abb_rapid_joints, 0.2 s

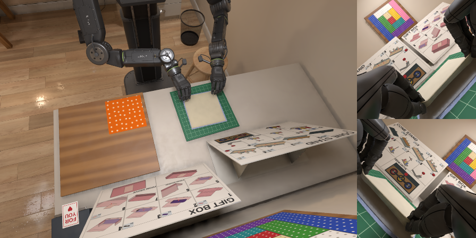R joints 37 9 -79 93 -30 -65 78, 509 113 883, 54 15 -83, 80 22 56, 0, tips 14 33 106, 19 41 105, 2 38 105, -10 38 102, -23 39 92. L joints -8 41 -14 114 9 -23 29, 507 239 885, 54 -14 -83, -80 21 -56, 0, tips 12 -33 105, 16 -41 105, 3 -43 107, -11 -39 102, -23 -40 92. Torso joints 769. Base. Camera 911 -91 1633, -37 16 -91, 26 96 6
T_ROB_R: MoveAbsJ [36.7,8.8,-78.7,93.3,-30.4,-65.0,78.1], vmax, fine, tool0;
T_ROB_R: g_MoveTo 0.0;
T_ROB_R: Set_thumb [14.0,33.3,105.5];
T_ROB_R: Set_index [19.0,40.8,105.1];
T_ROB_R: Set_middle [2.4,37.7,105.5];
T_ROB_R: Set_ring [-10.4,37.8,102.4];
T_ROB_R: Set_little [-23.5,39.4,91.8];
T_ROB_L: MoveAbsJ [-7.9,41.3,-14.3,113.6,9.5,-23.1,29.1], vmax, fine, tool0;
T_ROB_L: g_MoveTo 0.0;
T_ROB_L: Set_thumb [11.7,-33.4,105.2];
T_ROB_L: Set_index [16.1,-41.4,105.2];
T_ROB_L: Set_middle [3.2,-43.4,106.7];
T_ROB_L: Set_ring [-11.0,-38.6,101.8];
T_ROB_L: Set_little [-23.4,-40.1,92.1];
Set_torso [769.4];
Set_base [0.0,0.0,0.0];

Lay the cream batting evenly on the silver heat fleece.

T_ROB_R: MoveAbsJ [36.7,8.8,-78.6,93.5,-30.3,-65.1,77.9], vmax, fine, tool0;
T_ROB_R: Set_thumb [13.8,50.5,99.2];
T_ROB_R: Set_index [16.3,32.6,102.0];
T_ROB_R: Set_middle [3.5,34.7,103.4];
T_ROB_R: Set_ring [-10.4,38.7,102.4];
T_ROB_R: Set_little [-23.5,40.4,91.8];
T_ROB_L: MoveAbsJ [-8.0,41.4,-14.3,113.7,9.5,-23.1,29.1], vmax, fine, tool0;
T_ROB_L: g_MoveTo 0.2;
T_ROB_L: Set_thumb [13.7,-49.5,99.5];
T_ROB_L: Set_index [17.1,-31.8,101.7];
T_ROB_L: Set_middle [3.7,-36.6,103.4];
T_ROB_L: Set_ring [-10.9,-38.5,101.7];
T_ROB_L: Set_little [-23.4,-40.9,92.1];
Set_base [0.0,-0.1,0.0];
